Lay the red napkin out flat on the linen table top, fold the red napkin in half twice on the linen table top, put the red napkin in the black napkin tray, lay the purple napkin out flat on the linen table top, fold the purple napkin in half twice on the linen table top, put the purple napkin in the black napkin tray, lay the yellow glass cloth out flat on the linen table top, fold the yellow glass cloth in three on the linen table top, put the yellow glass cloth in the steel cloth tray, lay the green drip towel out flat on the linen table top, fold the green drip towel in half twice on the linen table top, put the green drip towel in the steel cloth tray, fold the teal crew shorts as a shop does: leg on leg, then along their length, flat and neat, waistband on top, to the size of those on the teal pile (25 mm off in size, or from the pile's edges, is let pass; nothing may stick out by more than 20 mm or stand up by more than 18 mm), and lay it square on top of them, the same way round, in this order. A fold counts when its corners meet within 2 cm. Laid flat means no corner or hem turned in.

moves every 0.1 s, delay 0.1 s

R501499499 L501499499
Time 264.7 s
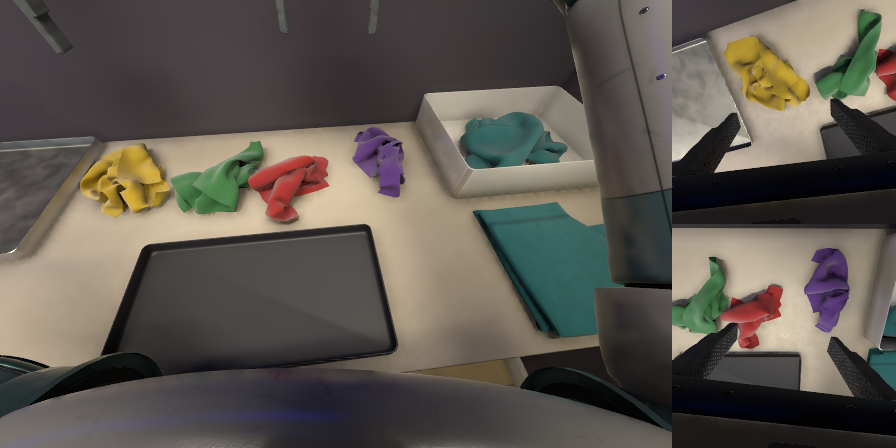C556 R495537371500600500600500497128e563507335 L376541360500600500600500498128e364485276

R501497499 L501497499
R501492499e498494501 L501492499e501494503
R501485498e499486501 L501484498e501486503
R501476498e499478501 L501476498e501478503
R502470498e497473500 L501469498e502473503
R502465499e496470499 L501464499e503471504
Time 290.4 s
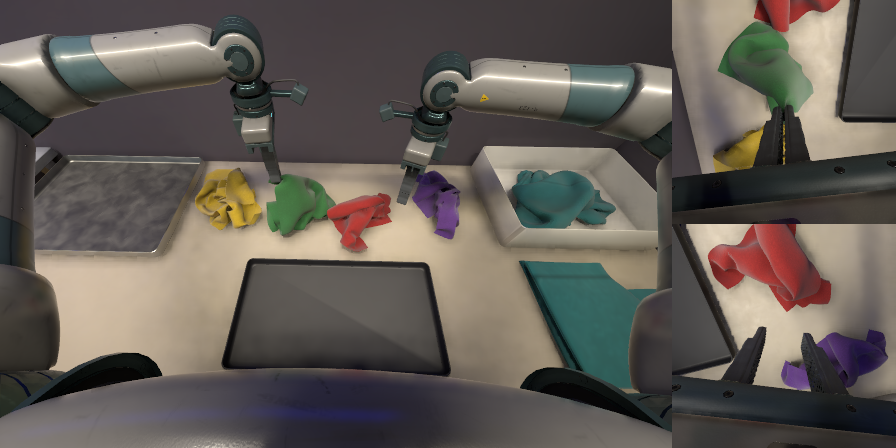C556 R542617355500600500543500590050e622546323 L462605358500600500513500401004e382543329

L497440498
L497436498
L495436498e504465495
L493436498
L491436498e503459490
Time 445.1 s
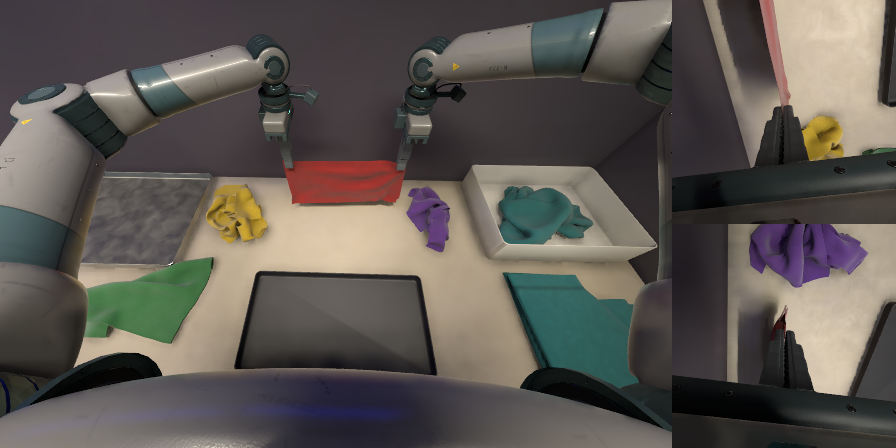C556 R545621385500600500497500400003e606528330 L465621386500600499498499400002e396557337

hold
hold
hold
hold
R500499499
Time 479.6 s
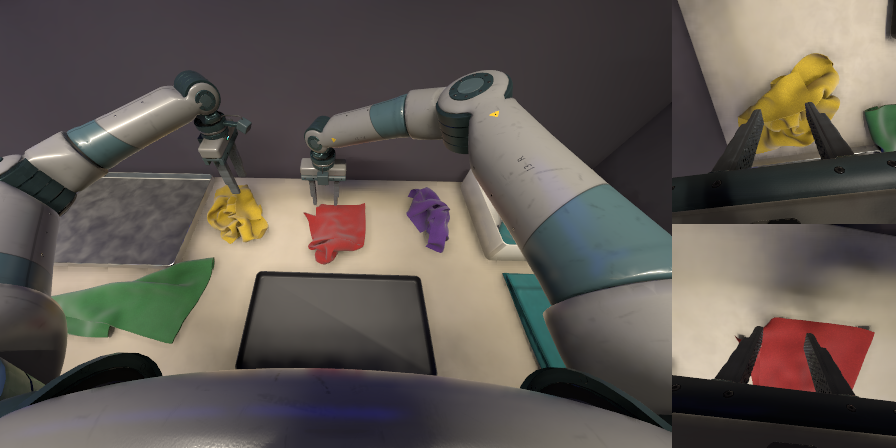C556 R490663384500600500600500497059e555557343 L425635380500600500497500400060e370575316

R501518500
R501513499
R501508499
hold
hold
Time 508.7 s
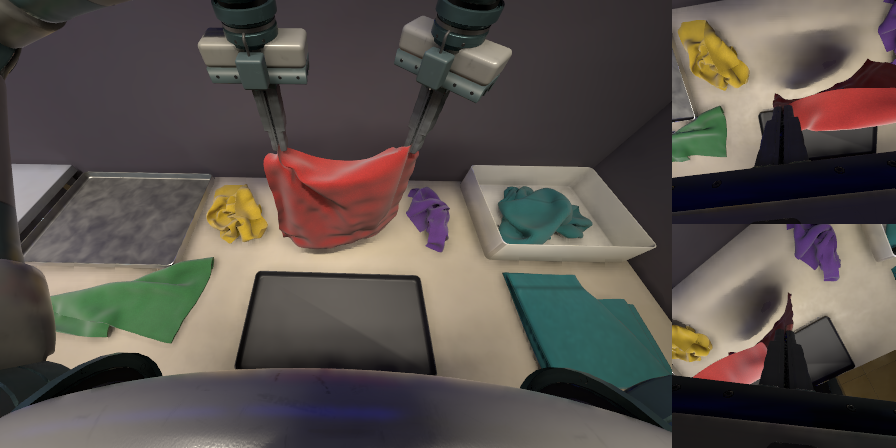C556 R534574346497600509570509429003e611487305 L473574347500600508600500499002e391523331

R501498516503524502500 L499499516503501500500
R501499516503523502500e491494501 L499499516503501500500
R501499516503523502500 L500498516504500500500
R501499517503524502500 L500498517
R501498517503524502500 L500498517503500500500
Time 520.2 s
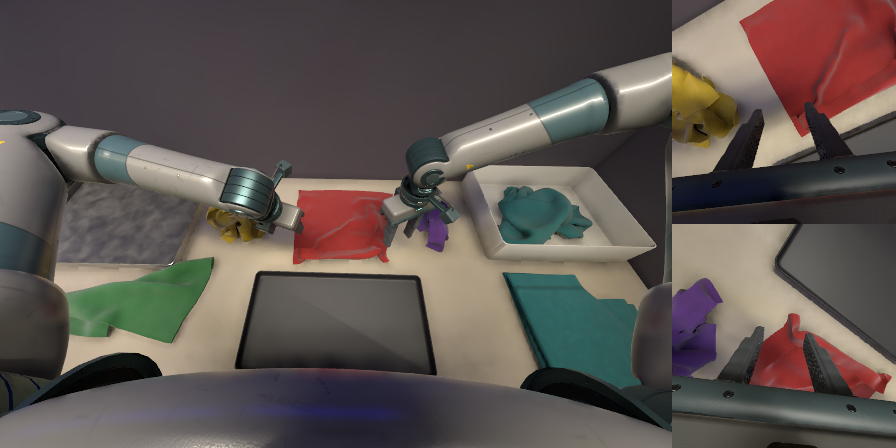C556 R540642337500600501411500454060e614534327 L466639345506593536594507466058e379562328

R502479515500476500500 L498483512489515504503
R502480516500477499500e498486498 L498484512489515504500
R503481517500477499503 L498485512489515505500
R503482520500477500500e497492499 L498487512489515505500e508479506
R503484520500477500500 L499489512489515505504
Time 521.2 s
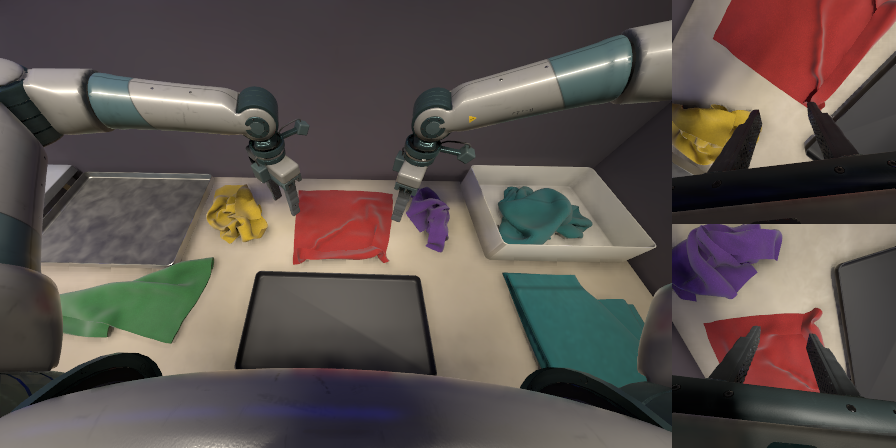C556 R542630353500600500458500409066e614527325 L465630356501600503572501430065e383546330

hold
hold
hold
hold
R499507501500499500500 L501508500500504500500
R498517503500498500503 L503517502500508500500
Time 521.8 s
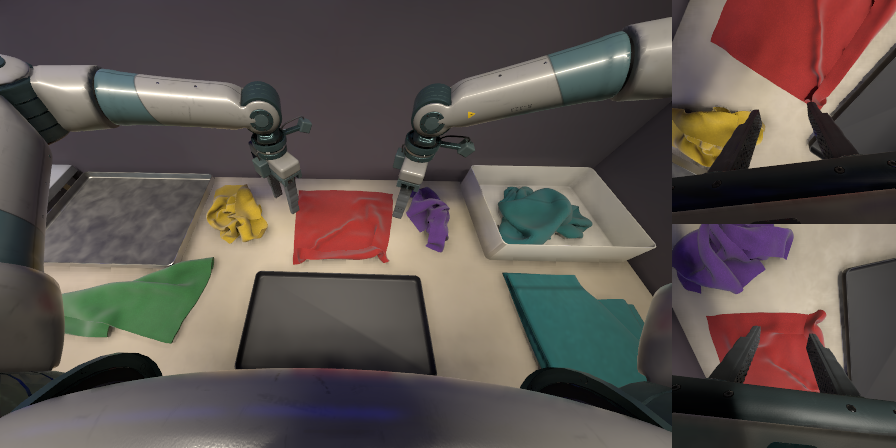C556 R542629355500600500463500407066e614526325 L465629357500600500569500427065e385546332

R497530504500497500500 L505530504500514500500
R496539506501496500496 L506538506500519500503
R495543506501495500500 L506542506500522500500
R495542506501495500500e487528512 L506542505500523500497e513523506
R495540505500495500500 L505539504501524500500
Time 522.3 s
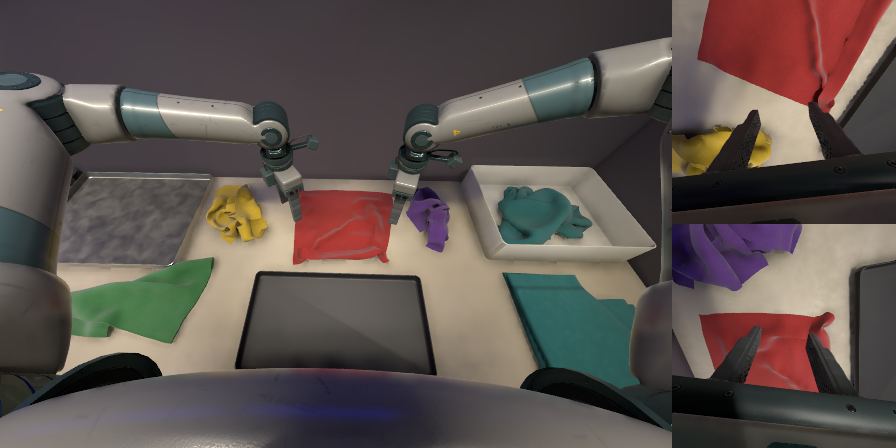C556 R541641357500600500467500406064e611534329 L466641359500600500553500415068e388553333

R496537504500495501500 L505537504501524500500
R497535504500495501500 L504534503501524500500
R497531503501495501500 L504532502501524500500
R498528503501495500503 L503529501501523500500
R498526502501495500500e491517505 L501526501500522500500
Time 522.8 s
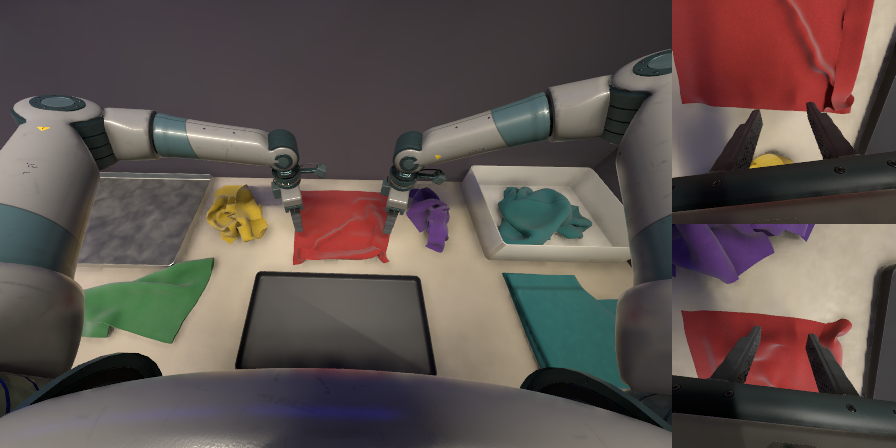C556 R539657359500600500474500403064e607545332 L468657361500600500521500402063e393561335

R499523501501497500496 L500523500500515500503e507512502
R500520500 L500520500
R500517499500499500500 L501517499501503500496
R500517498 L500517498
R500514499 L500514499
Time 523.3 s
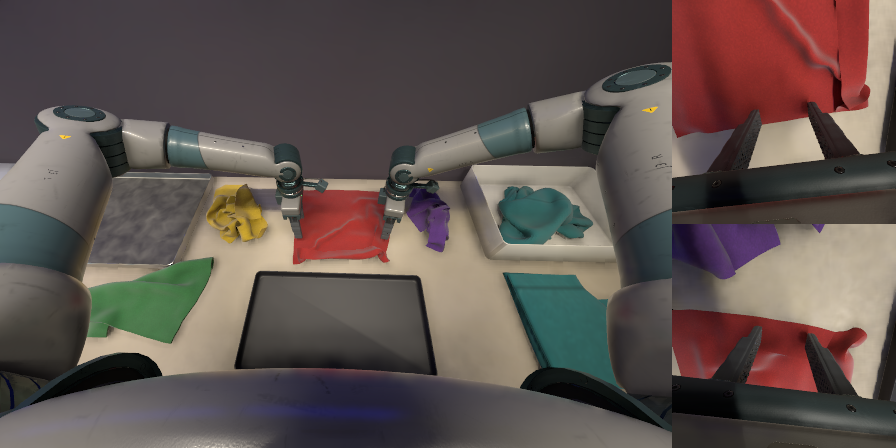C556 R539666360500600500478500402062e604550334 L469666361499600500501500400064e395566336

R500511499 L500511500
hold
R500503499
hold
hold
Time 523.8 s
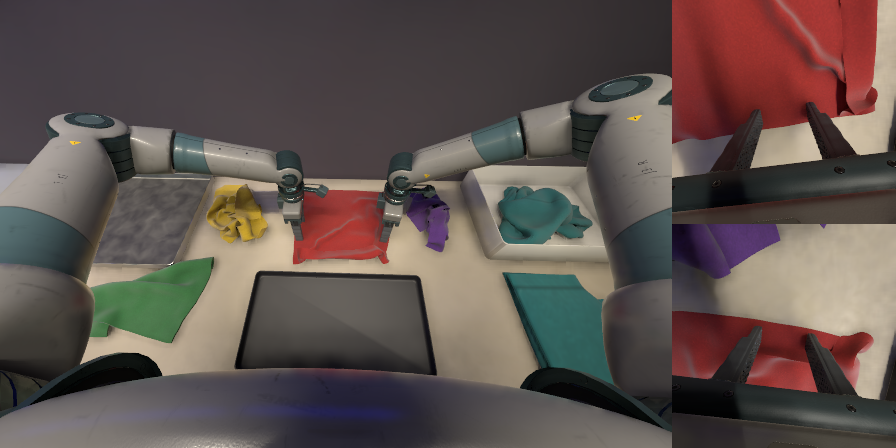C556 R539670360500600500479500402062e603553334 L469670362499600500501500400062e396568336

R500502499500500500492 L500503499500500500490
L500503499500500500490
L500503499500500500497
hold
R501502499500500500494 L499503498500500500493
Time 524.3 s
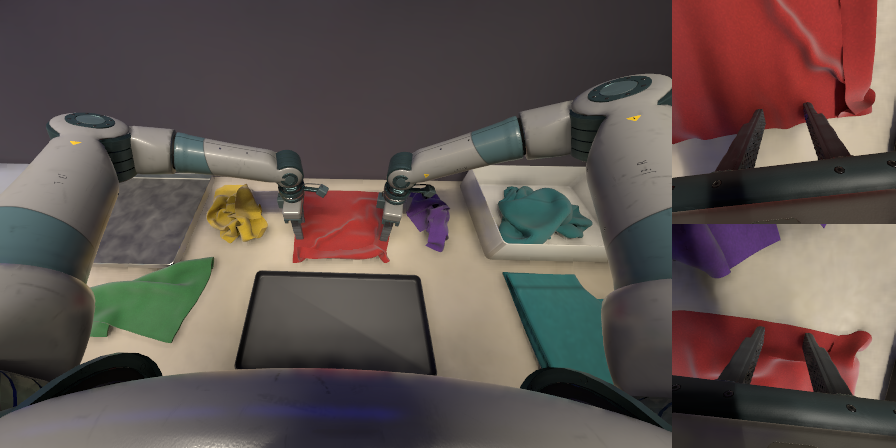C556 R539670361500600500479500402055e603553335 L469670362499600500501500400055e396568336

hold
hold
L499503498500500500504
hold
hold
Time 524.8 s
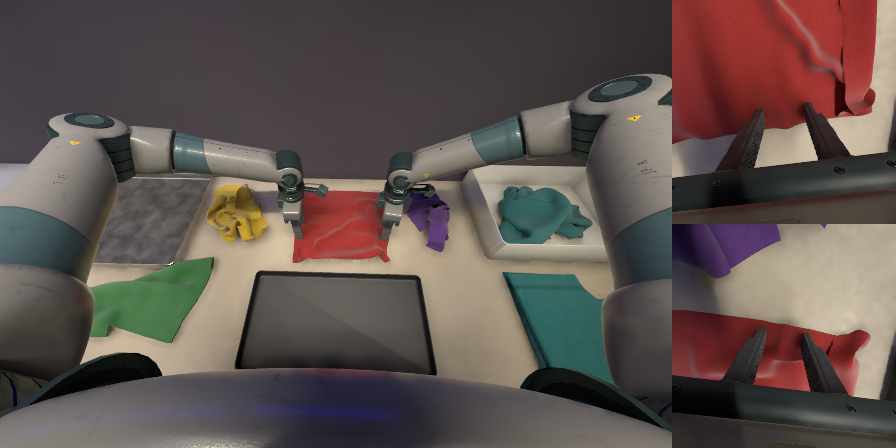C556 R539670361500600500479500402049e603553334 L469670362500600500501500400050e396568336

R501502499500501500504 L499503499500500500514
hold
R501502499500500500490 L500503498500500500490
L500503498500500500490
L500503498500500500490
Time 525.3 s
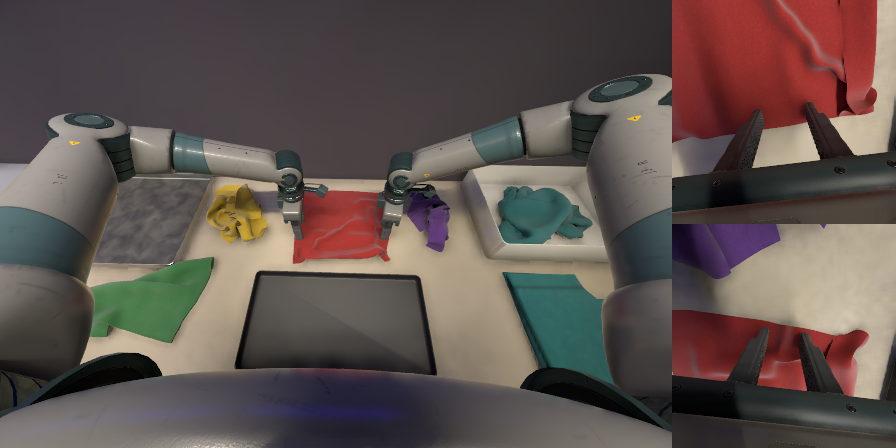C556 R539670361500600500479500402043e603553334 L469670362500600500501500400053e396568336

L499503499500500500490
hold
hold
R500502499500501500493 L499503498500499500492
hold
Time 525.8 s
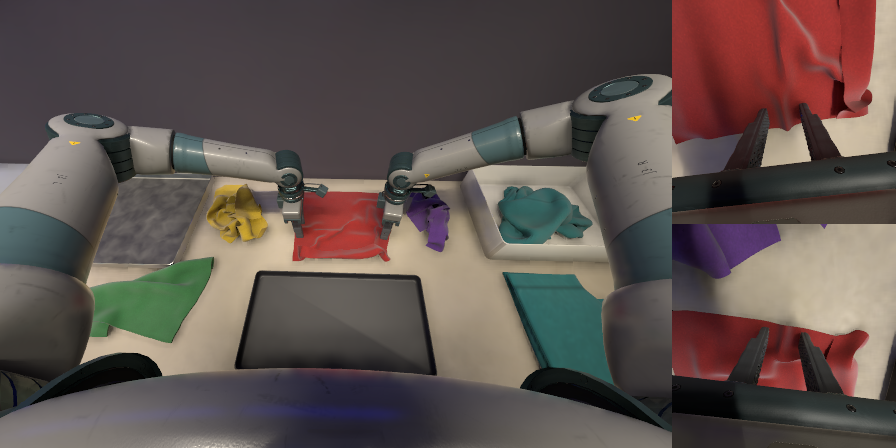C556 R539670361500600500479500402043e603553334 L469670362500600500501500400036e396568336

hold
hold
R500502498500500500494 L500503499500500500494
hold
R501502498500500500493 L500503499500500500493
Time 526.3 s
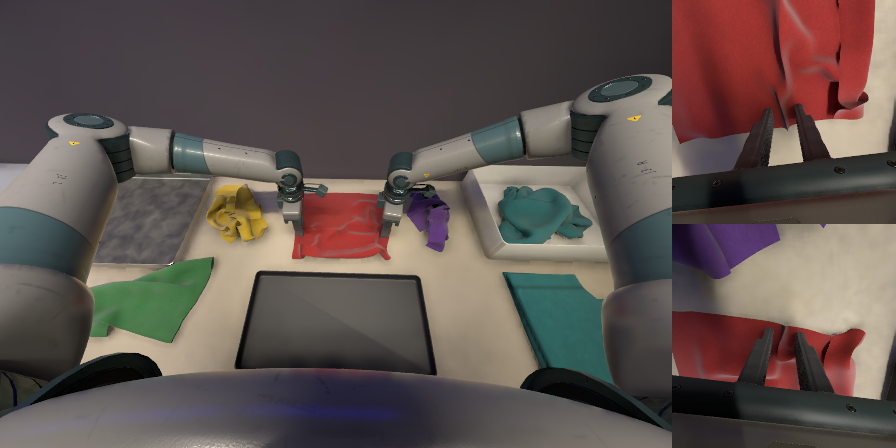C556 R539670361500600500478500402031e603553334 L469670362500600500501500400030e395568336

hold
R501502499500500500494 L499503498500500500494
hold
R501502499500500500492 L499503498500500500492
hold
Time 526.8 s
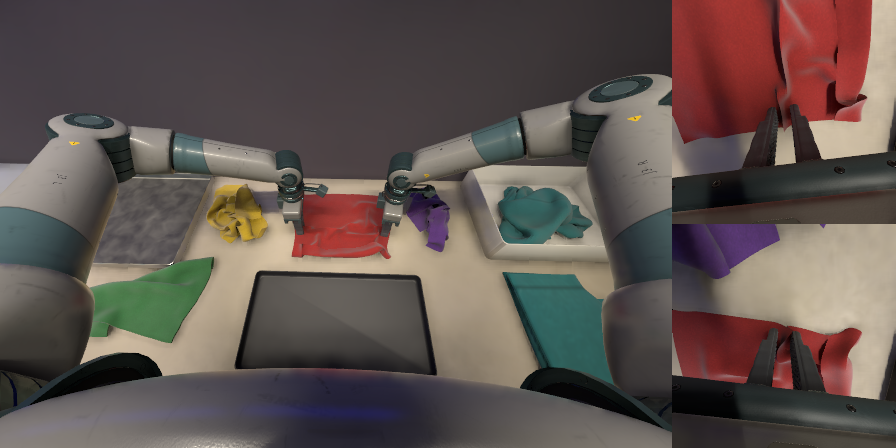C556 R539670360500600500478500402012e603553334 L469670362500600500501500400012e395568336

R500502499500500500494 L499503499500500500494
R500502499500500500494 L499503499500500500494
hold
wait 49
R501493499 L499494499
R502484499 L498485499
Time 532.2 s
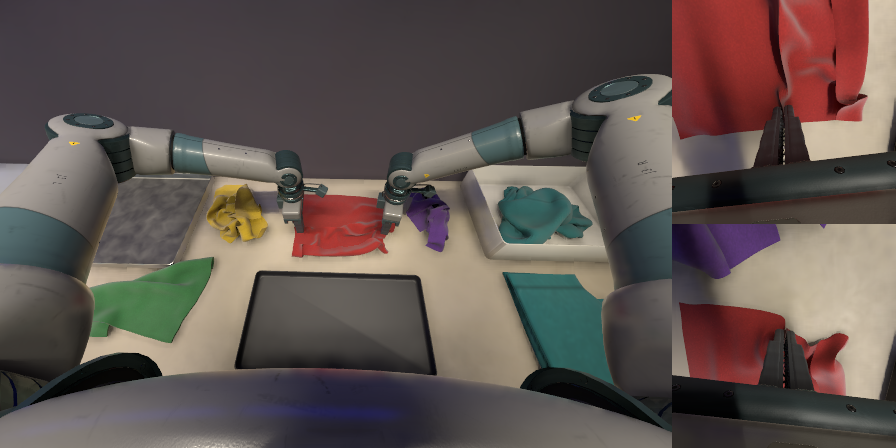C556 R539670361500600500479500402003e603553334 L469670362500600500501500400004e395568336

R502476499500500500495 L498476499500500500495
R502472497 L498472498
R501479497 L499478498
R501488498
hold
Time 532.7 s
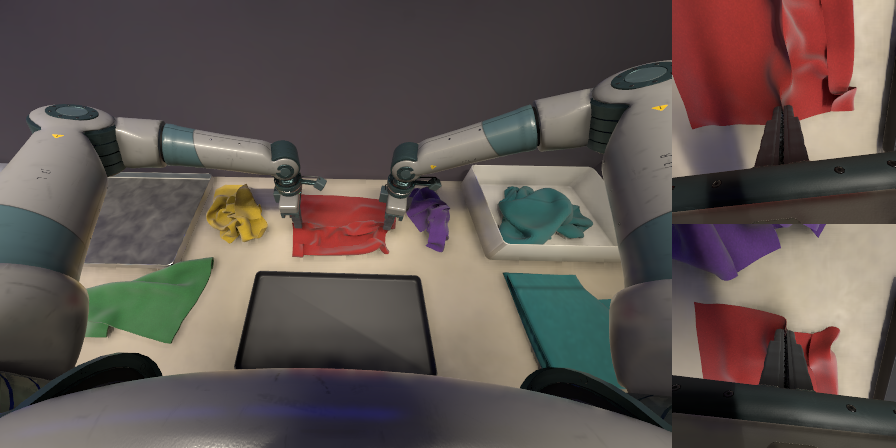C556 R540662360500600500479500402003e606548333 L468662361500600500501500400002e393564335

hold
hold
hold
hold
hold
hold
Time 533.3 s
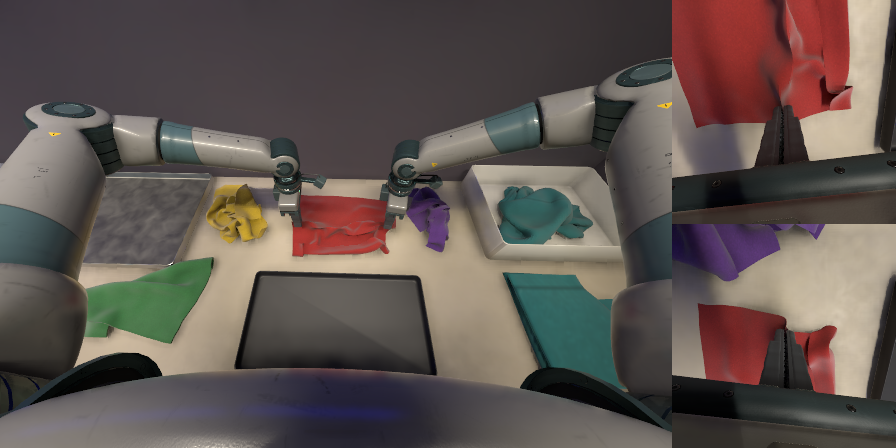C556 R540661360500600500479500402003e606548333 L468662361500600500501500400002e393563335

R501492499500499500500 L499492499e501493501
R502484499500498500500 L498483499
R503471498501495500500 L497470498500501500500
R504462497500494500500e508475494 L496461497
R504455496500492500500 L495455496500502501500
